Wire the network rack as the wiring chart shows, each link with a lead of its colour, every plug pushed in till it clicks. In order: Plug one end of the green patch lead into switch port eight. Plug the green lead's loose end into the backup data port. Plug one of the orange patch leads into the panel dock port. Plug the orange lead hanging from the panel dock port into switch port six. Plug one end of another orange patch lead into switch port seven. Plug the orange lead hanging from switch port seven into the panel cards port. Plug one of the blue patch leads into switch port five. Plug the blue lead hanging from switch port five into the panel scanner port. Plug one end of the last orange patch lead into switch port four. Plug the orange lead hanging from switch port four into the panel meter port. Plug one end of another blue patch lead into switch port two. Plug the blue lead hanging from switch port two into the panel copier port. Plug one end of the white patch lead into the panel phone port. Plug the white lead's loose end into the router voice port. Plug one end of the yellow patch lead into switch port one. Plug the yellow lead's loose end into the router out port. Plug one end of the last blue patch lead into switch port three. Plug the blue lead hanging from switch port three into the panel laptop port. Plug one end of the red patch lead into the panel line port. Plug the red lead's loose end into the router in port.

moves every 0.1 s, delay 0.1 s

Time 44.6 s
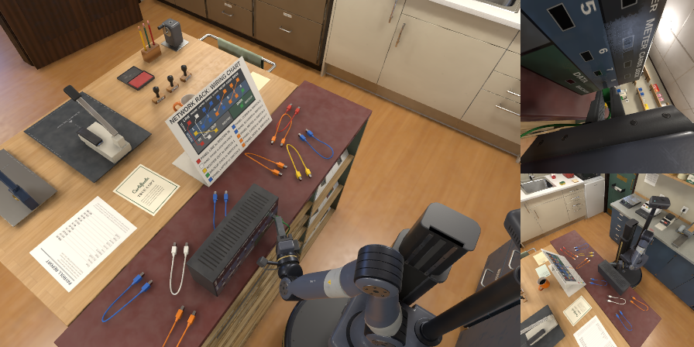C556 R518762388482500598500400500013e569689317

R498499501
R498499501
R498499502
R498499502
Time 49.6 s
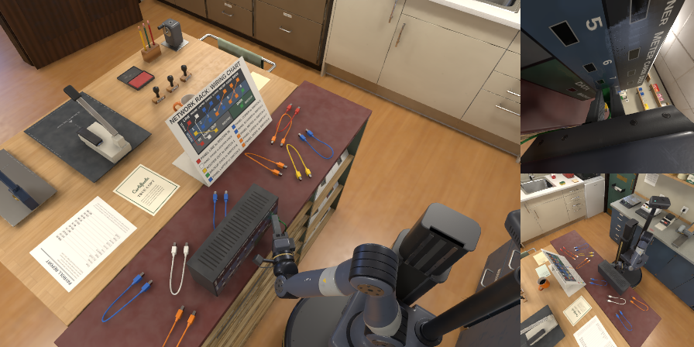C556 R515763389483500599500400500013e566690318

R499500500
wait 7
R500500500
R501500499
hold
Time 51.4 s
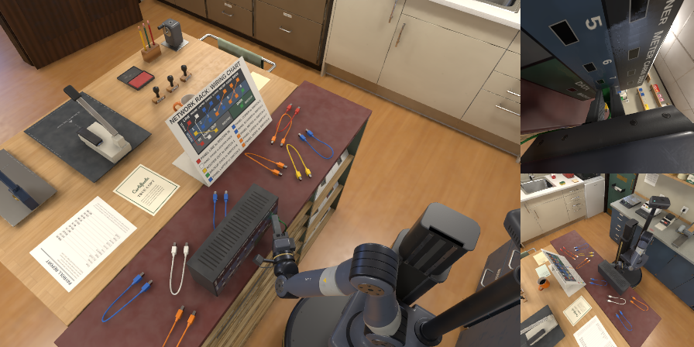C556 R515763389483500599500400500017e567690318

hold
hold
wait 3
R500500498
R501500495
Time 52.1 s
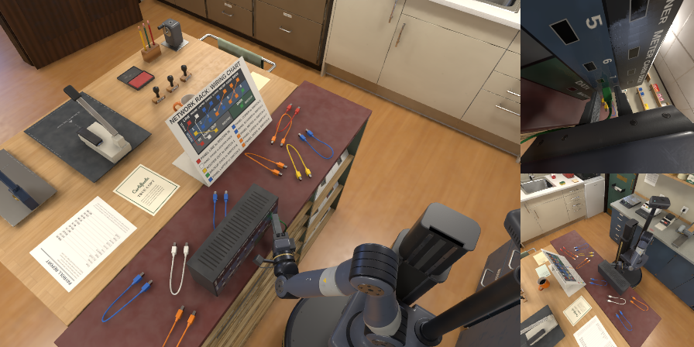C556 R515763389483500599500400500028e566690318

R502499492
R503499489500500500504
R505499486
R508500483500500500507
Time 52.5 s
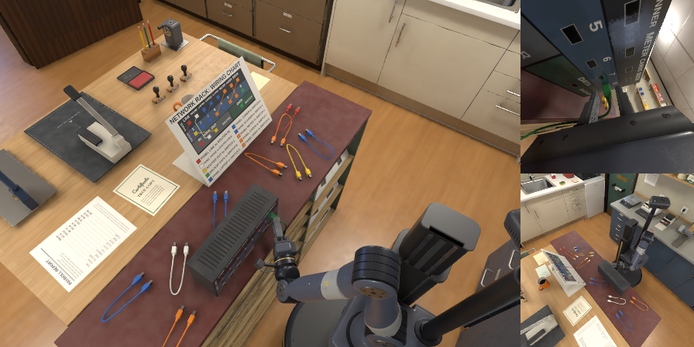C556 R516763385483500599500400500032e567690316

R511500481
R512501482499500502506
R511503485496500505500
R509504488493501508505
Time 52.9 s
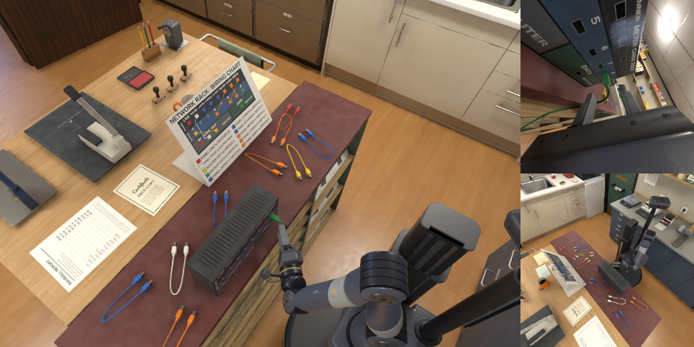C556 R521763377483501598502400502045e570688313

R507505492490501510500
R507507494488501512500
R507508495488502513500
R506508495488502513500
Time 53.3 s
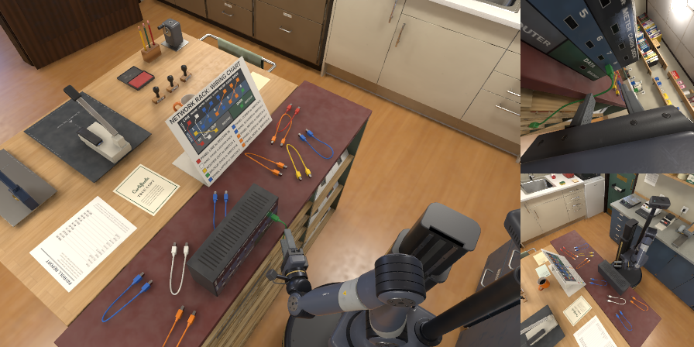C556 R524766374483514598518403517050e578686311

R505507495488502513500
R505507495488503513500
R505508495489503512500
R504508495488503513500
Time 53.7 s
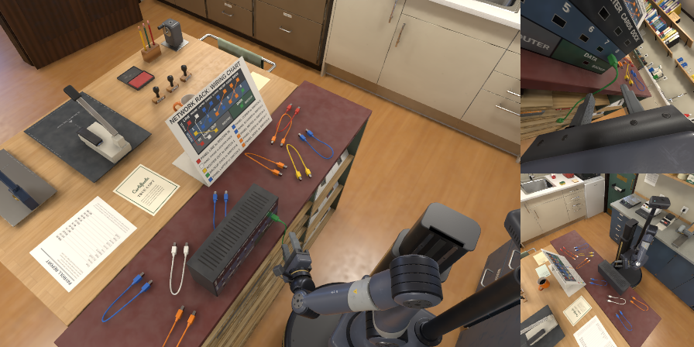C556 R527769372483527595537413532050e585685310

R504507495488503513500
R505507494489504513500
R506507494489504513500
R505507494489504513500
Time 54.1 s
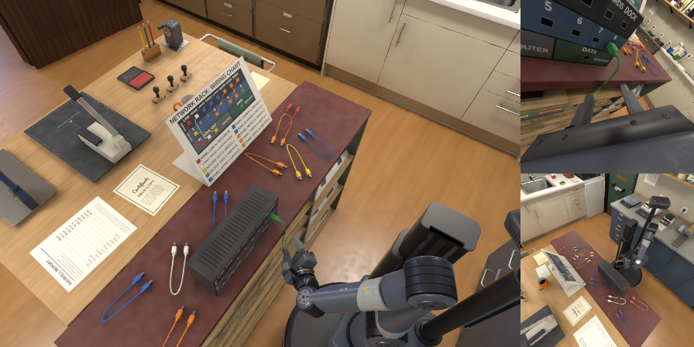C556 R529772370481539590555428543050e592685309

R505507494489505513500
R504507494488506514500
R504506495488506514500
R505506496489505513500
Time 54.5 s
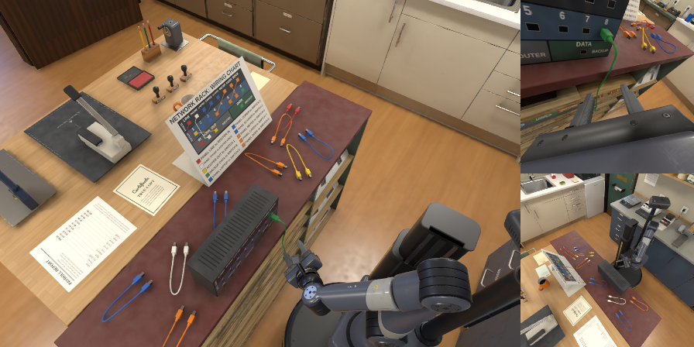C556 R531775367478550584571449549050e599685307

R506507495489506513500
R506507494489506513500
R505507495489507513500
R504506495489507512500
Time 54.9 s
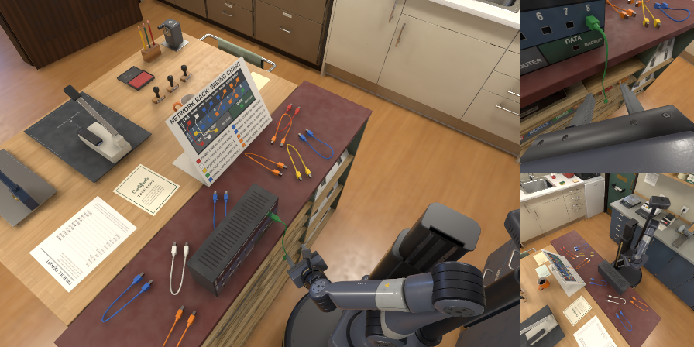C556 R533778365475559577583473548050e606685306

R504506495489507513500
R505506494490507513500
R506506494490508512500
R505505495489508513500
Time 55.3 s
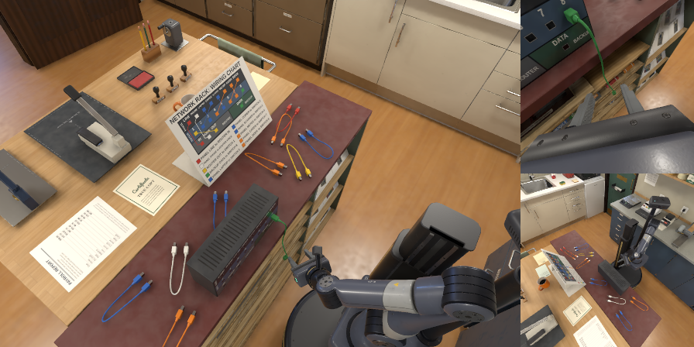C556 R535781363471565570591497541050e612686304

R504505495490508513500
R504506495490509512500
R503507495490509512500
R502507496490509512500
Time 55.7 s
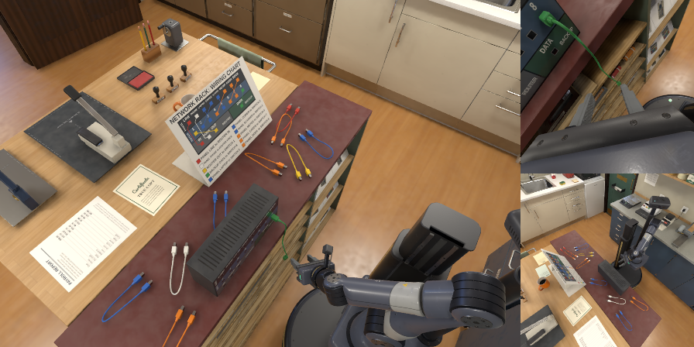C556 R537783361467570563594520527050e616687301

R502507497490509511500
R501508499489510511500
R500507500490510511500
R500507501490510510500
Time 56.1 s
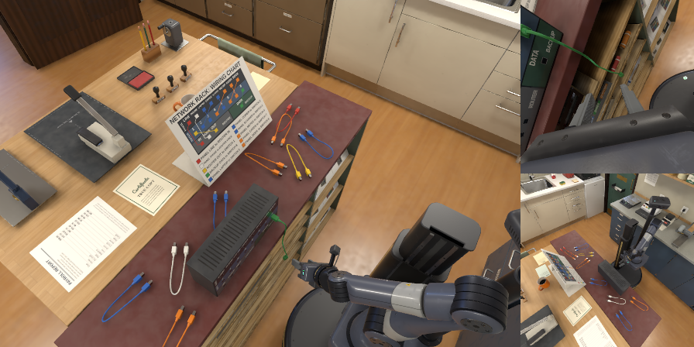C556 R538787360463573557591540509050e616687299

R500507501490510510500
R499508501490511510500
R499508501490511509500
R499508502491511509500
